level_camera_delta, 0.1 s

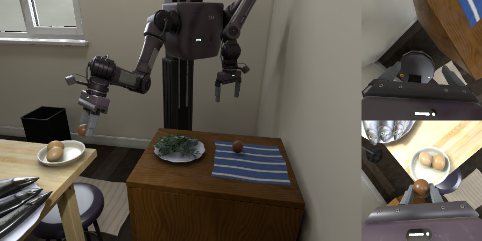R -306 360 728, -29 90 -32, -69 4 72, 40. L 219 377 1118, 0 100 0, -83 0 -56, 110. Camera 1192, 0 41 91, 100 0 0

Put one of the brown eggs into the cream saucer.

R462499497503507503497 L500500500500500500500
